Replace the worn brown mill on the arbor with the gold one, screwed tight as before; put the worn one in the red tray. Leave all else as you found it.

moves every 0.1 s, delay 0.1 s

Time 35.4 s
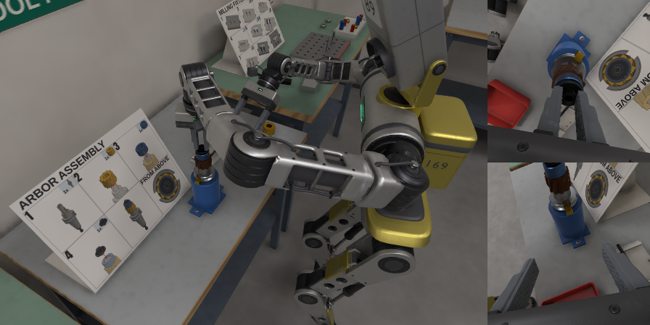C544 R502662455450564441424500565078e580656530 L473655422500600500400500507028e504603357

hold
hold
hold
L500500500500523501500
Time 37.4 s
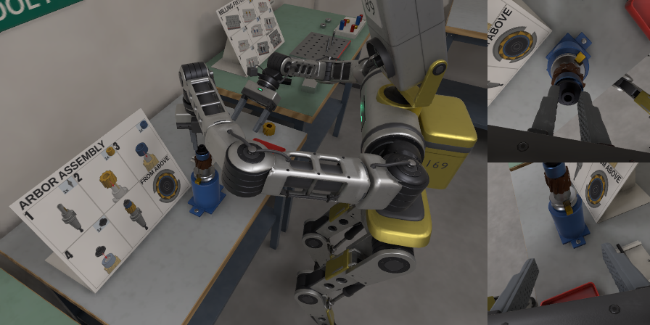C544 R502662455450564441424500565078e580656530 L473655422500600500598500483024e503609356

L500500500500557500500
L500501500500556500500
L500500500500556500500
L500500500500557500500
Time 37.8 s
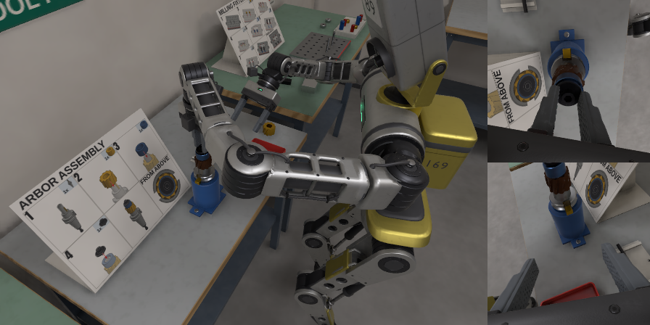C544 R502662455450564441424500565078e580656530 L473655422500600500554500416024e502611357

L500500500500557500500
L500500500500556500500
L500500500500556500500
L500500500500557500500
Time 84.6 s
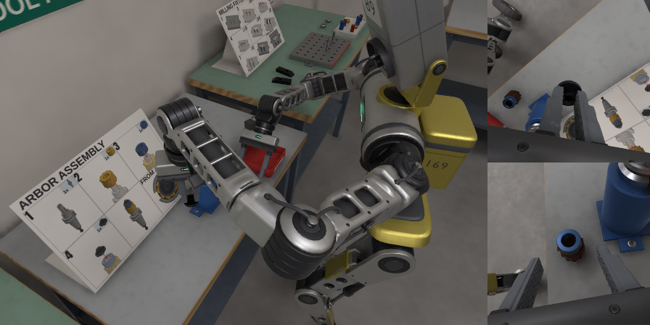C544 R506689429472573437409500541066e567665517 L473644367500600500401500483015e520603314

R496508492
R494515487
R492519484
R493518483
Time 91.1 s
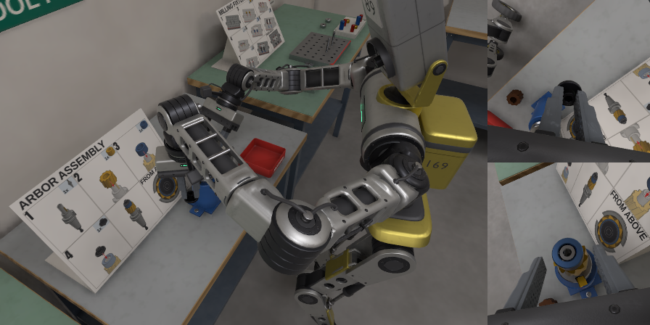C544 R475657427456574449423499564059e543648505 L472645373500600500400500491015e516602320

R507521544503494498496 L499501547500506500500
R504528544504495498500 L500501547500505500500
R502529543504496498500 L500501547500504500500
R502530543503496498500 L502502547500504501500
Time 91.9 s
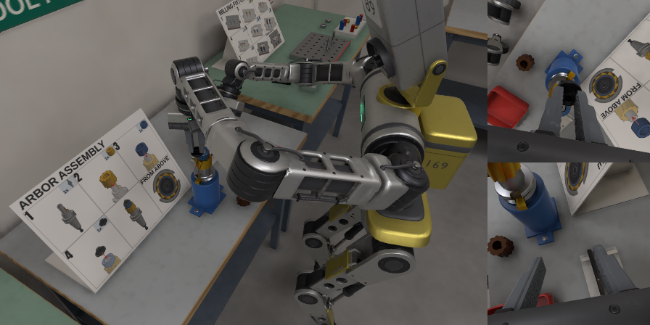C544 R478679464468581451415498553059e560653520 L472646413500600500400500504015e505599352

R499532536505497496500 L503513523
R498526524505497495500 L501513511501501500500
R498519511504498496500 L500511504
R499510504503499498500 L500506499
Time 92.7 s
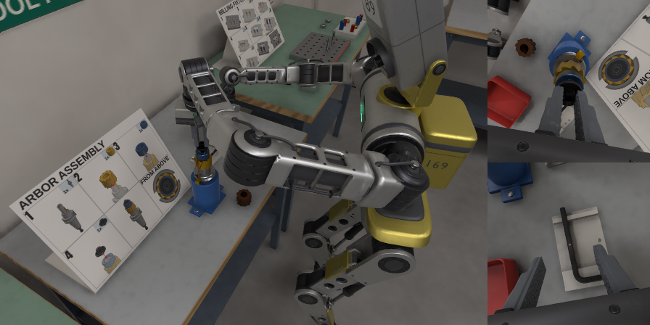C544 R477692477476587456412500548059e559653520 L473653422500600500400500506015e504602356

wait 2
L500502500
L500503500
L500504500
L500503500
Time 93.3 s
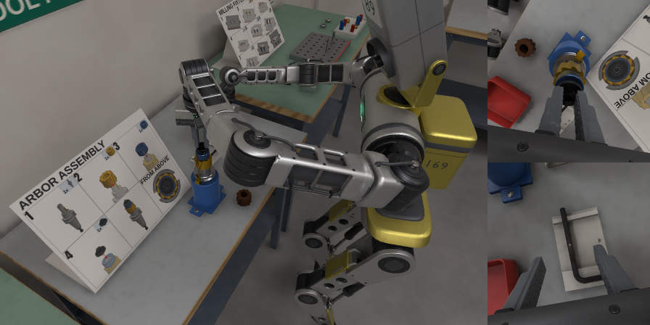C544 R477692477476587456412500548059e559653520 L473654422500600500400500506016e504602356

hold
R500500500
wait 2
L501500500500523500500
L501500500500546500500
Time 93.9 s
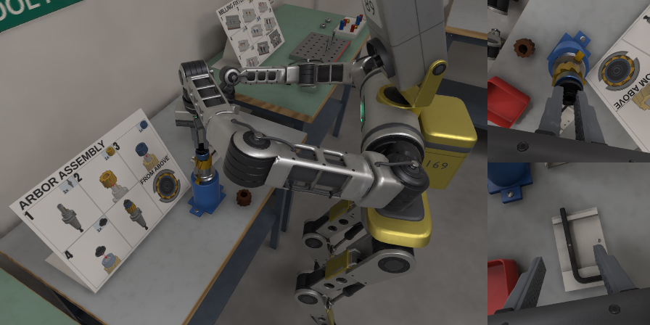C544 R477692477476587456412500548059e559653520 L473654422500600500402500518015e504603356

L501500500500556500500
L501500500500557500500
L501500500500557500500
L501500500500557500500
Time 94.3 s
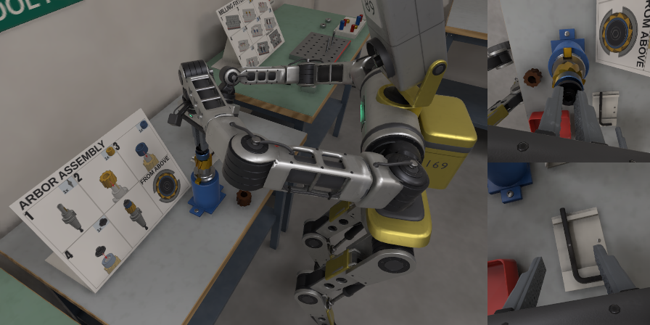C544 R477692477476587456412500548059e559653520 L473654422500600500446500584015e504605356

L501500500500557500500
L501500500500557500500
L501500500500557500500
L501500500500557500500
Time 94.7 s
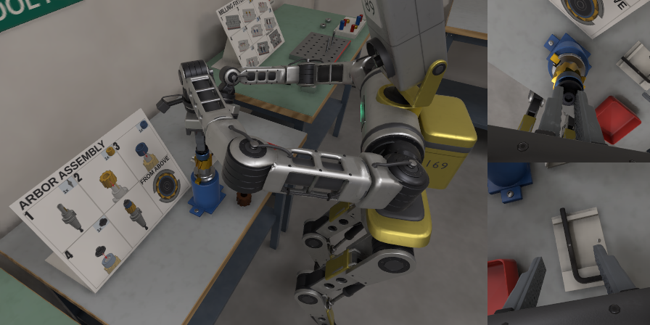C544 R477692477476587456412500548059e559653520 L473654422500600500526500597015e503607356

L501500500500557500500
L501500500500557500500
L501500500500557500500
L501500500500557500500
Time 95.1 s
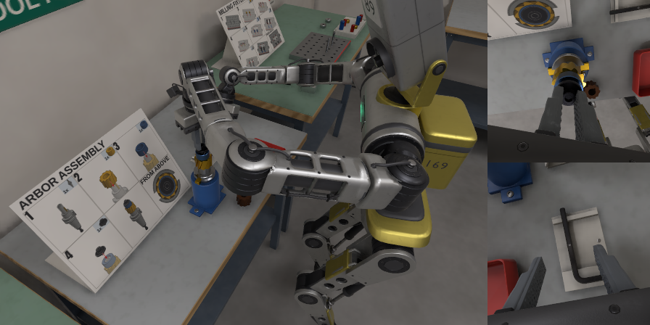C544 R477692477476587456412500548059e559653520 L473654422500600500589500546015e503609357

L501500500500556500500
L501500500500556500500e500500500
L501500500500556500500
L501500500500556500500
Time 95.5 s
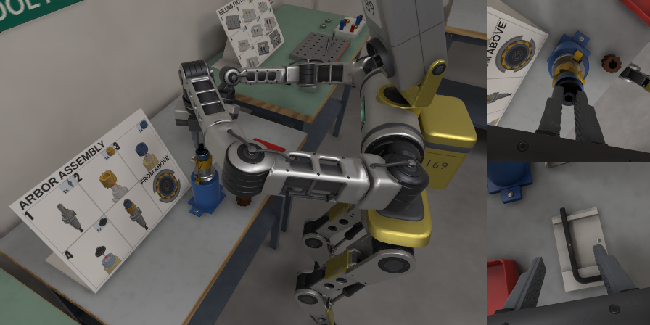C544 R477693477476587456412500548059e559653520 L473654422500600500594500466015e503609357

L501500500500556500500
L501500500500557500500
L501500500500557500500
L501500500500556500500
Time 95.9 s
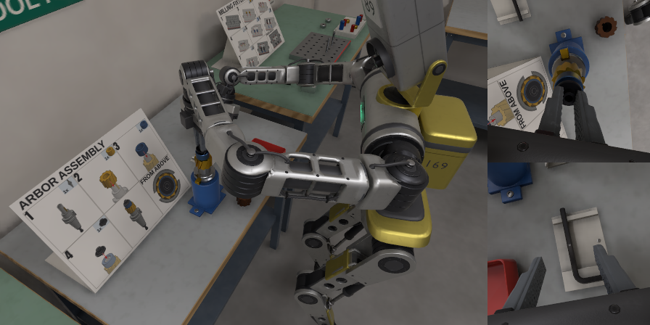C544 R477692477476587456412500548059e559653520 L473654422500600500538500408015e502611357

L501500500500556500500
L501500500500556500500
L501500500500556500500
L501500500500553500500
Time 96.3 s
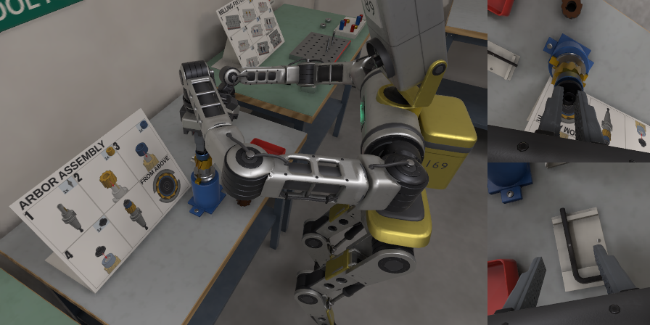C544 R477692477476587456412500548059e559653520 L473654422500600500458500409015e502612357

L501500500500536500500
L501500500500518500515
L501500500500506500509
hold
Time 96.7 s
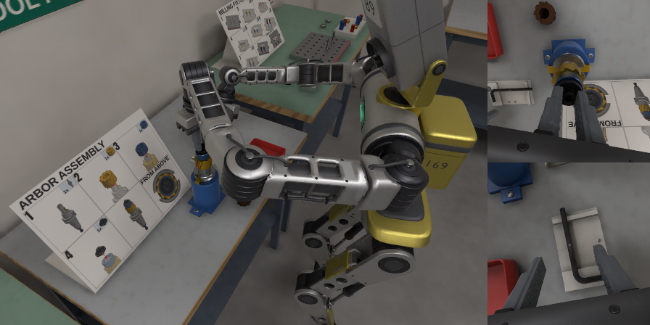C544 R477692477476587456412500548059e559653520 L473655422500600500430500429024e502612356

L499500500
hold
hold
hold
L500500500500477499500
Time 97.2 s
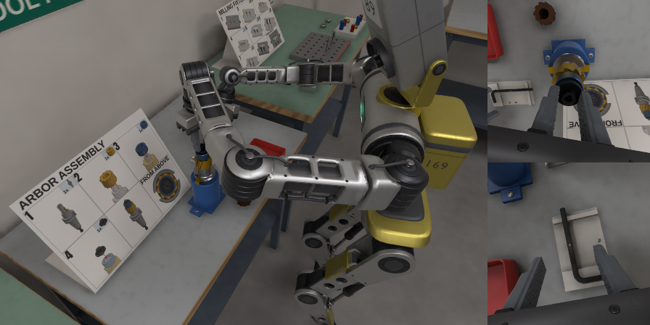C544 R477692477476587456412500548059e559653520 L473655422500600500430500429024e502612357

L500500500500454499500
L500500500500444500500
L500500500500444500500e501495498
L500500500500443500500
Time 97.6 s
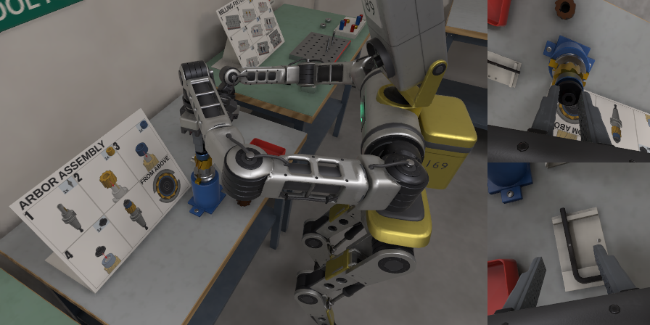C544 R477692477476587456412500548059e559653520 L473655422500600500486500401024e502611357

L500500500500443500500
L500500500500443500500
L500500500500444500500
L500500500500444500500
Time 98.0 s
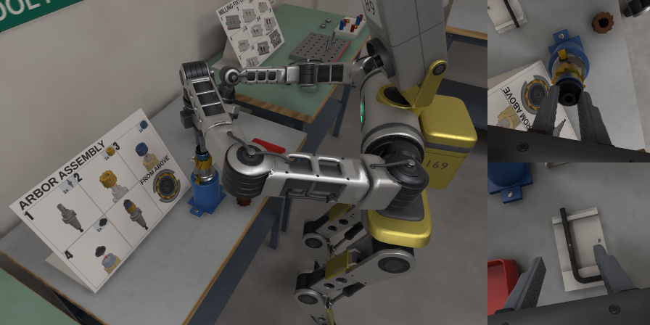C544 R477692477476587456412500548059e559653520 L473655422500600500564500423024e503610357

L500500500500443500500
L500500500501443500500
L500500500501443500500
L500500500500444499500
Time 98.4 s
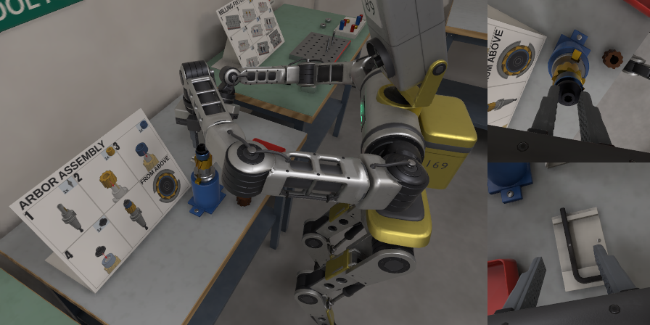C544 R477692477476587456412500548059e559653520 L473655422499600500600501496024e503609356

L500500500500444499500e501494501
L500500500500443500500
L500499500500443500500
L500500500500443500500
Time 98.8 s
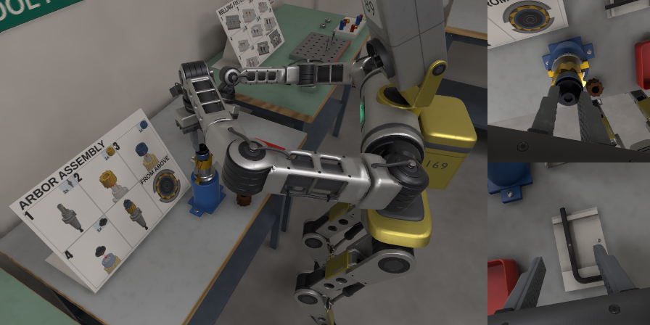C544 R477692477476587456412500548059e559653520 L473655422500600500570500571024e503607356

L500500500500444500500
L500500500500444500500
L500500500500443500500
L500500500500443500500
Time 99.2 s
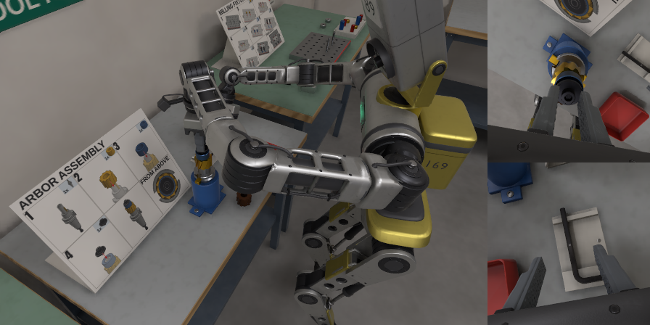C544 R477692477476587456412500548059e559653520 L473655422500600500494500600024e503606356

L500500500500444499500
L500500500500444499500
L500500500500443500500
L500500500500443500500
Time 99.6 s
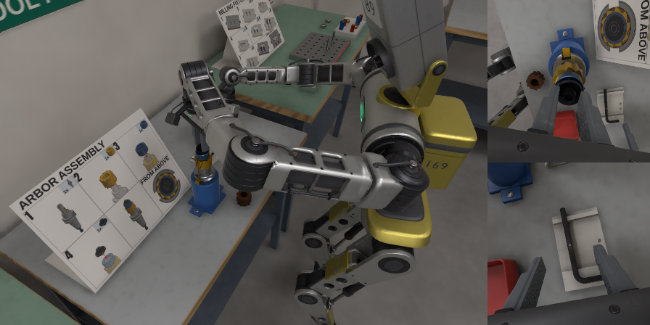C544 R477692477476587456412500548059e559653520 L473655422500600500422500563024e504605357

L500500500500447500500e502492500
L500500500500466500500
hold
hold
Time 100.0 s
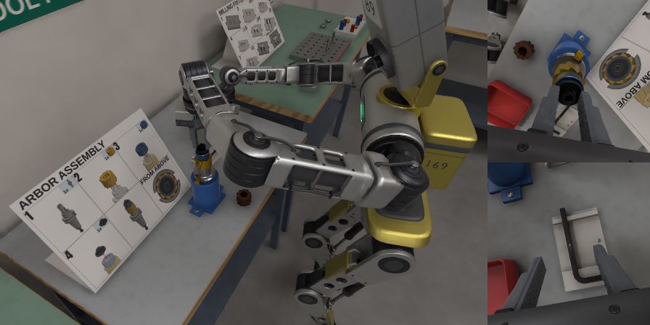C544 R477692477476587456412500548059e559653520 L473655422500600500400500506024e504603357

L500500500500500500476
hold
hold
hold
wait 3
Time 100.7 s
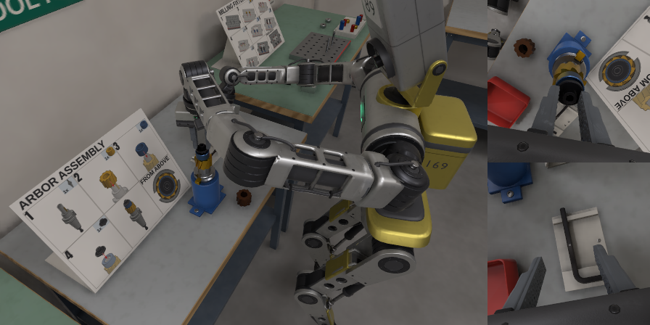C544 R477692477476587456412500548059e559653520 L473655422499600500400499506015e504603356

hold
L501500500500504499500
L501500500500523499500
L501500500500544500500
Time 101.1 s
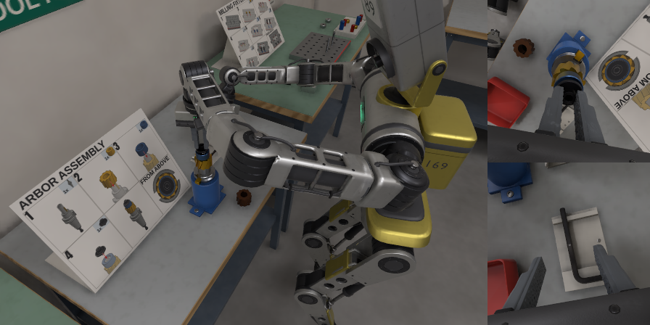C544 R477692477476587456412500548059e559653520 L473655422500600500401500512015e504603357

L501500500500554500500
L501500500500556500500
L500500500500557500500
L500500500500556500500
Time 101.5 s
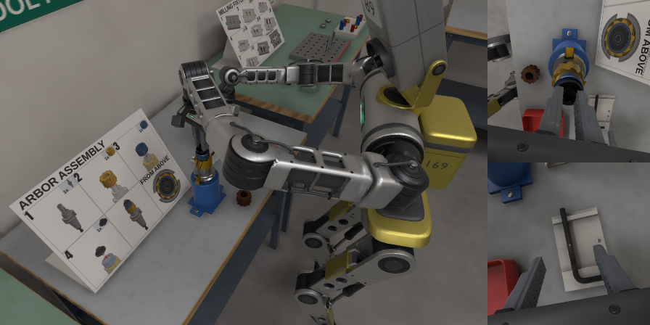C544 R477692477476587456412500548059e559653520 L473655422500600500438500579015e503605357

L500500500500556500500
L500500500500556501500
L500500500500556501500
L500500500500556500500
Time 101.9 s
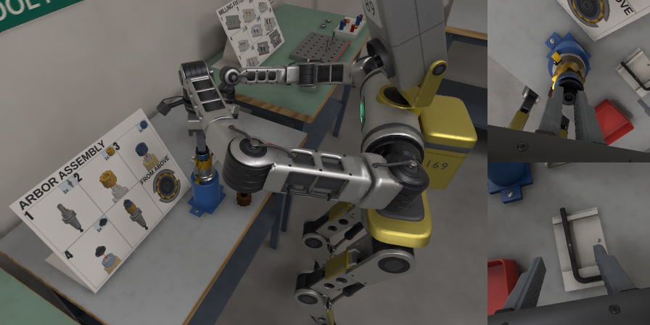C544 R477692477476587456412500548059e559653520 L473655422500600500516500599015e503607356

L500500500500556500500
L500500501500556500500
L500500501500557500500
L500500501500557500500
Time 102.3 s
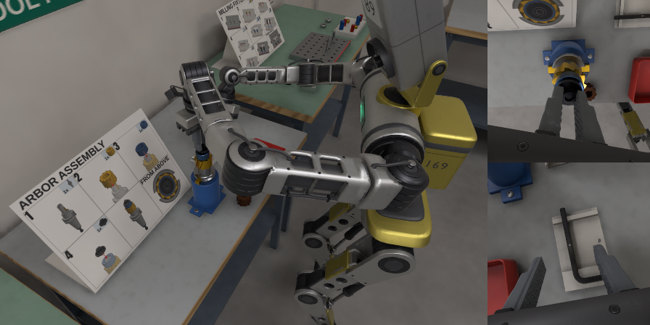C544 R477692477476587456412500548059e559653520 L473655422500600500583500555015e503609357

L500500501500556500500
L501500501500556500500
L501500501501556500500
L501500501501556500500
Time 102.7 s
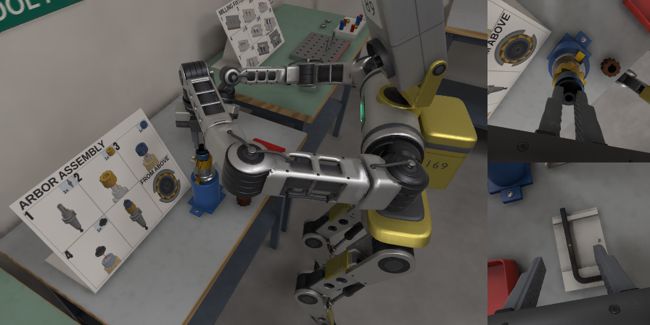C544 R477692477476587456412500548059e559653520 L473655422500600500597500476015e503610357

L501500500500556500500
L501500500500557500500e500499500
L501500500500557500500
L501500500500556500500
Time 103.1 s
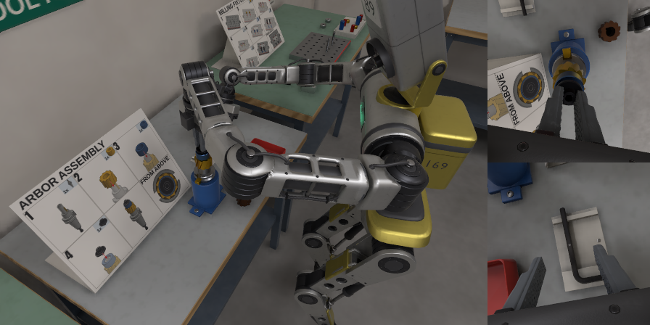C544 R477692477476587456412500548059e559653520 L473655422500600500548500412015e502611356

L501500500499556500500
L501500500499556500500
L501500500500556500500
L501500500500553500500
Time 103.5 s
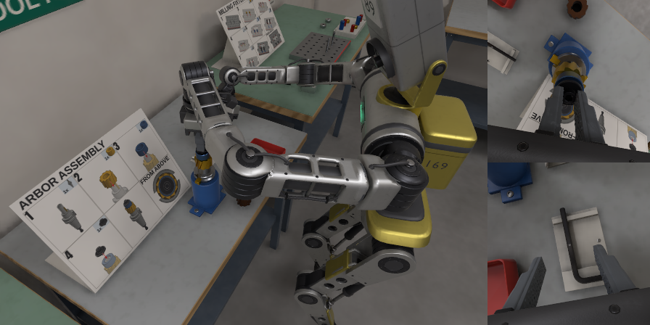C544 R477692477476587456412500548059e559653520 L473655422500600500468500405015e502612357

L501500500500536500500
L501500499499518500515
L501500499499506500509
L500500500500501500500
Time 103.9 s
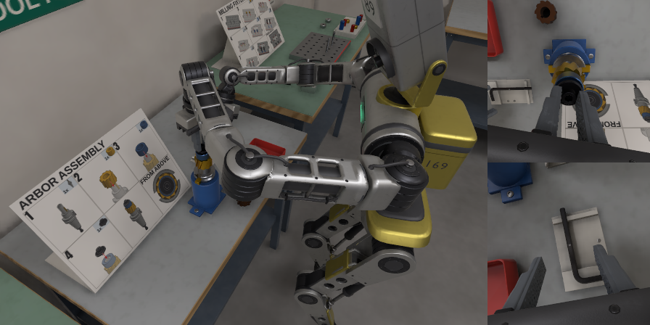C544 R477692477476587456412500548059e559653520 L473655422500600500431500428031e502612357

hold
hold
hold
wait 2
L500500500500477500500
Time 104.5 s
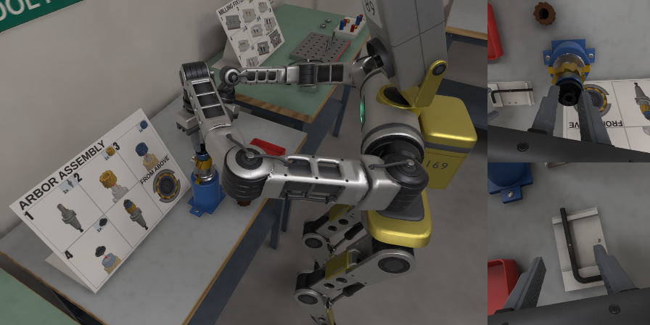C544 R477692477476587456412500548059e559653520 L473655422500600500430500429024e502612357

L500500500500454500500
L500500500500444499500
L500500500500444499500
L500500500500443500500
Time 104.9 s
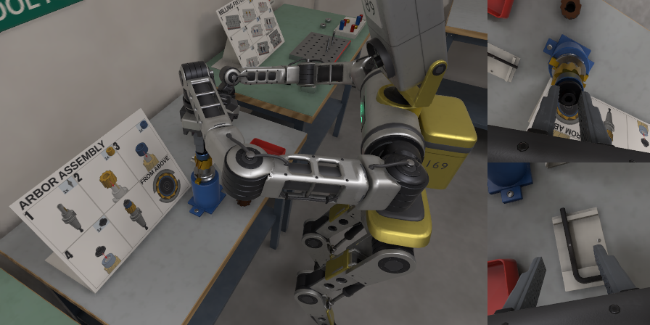C544 R477692477476587456412500548059e559653520 L473655422500600500496500400024e502612357

L500500500500443500500
L500500500500443500500e501494499
L500500500500444500500
L500499500500444500500
